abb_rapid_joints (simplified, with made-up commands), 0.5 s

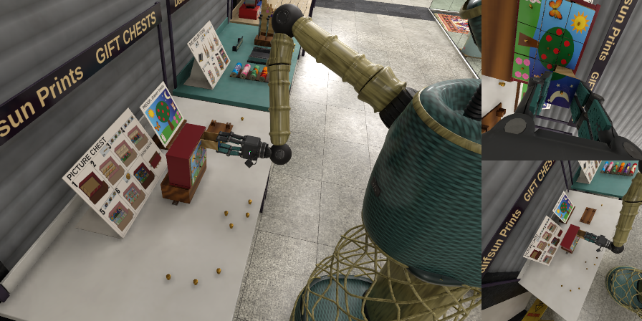R joints 117 41 13 136 -17 102 55, 658 -343 204, 97 -23 0, 0 0 100, 45. Torso joints 706. Base. Camera 621 647 987, -3 -75 -66, -100 0 5
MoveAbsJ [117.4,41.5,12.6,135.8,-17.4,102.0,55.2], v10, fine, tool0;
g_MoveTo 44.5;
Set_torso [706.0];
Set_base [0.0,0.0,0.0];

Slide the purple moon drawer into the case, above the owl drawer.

MoveAbsJ [117.6,41.4,12.9,134.5,-17.0,100.5,55.5], v30, fine, tool0;
g_MoveTo 35.2;
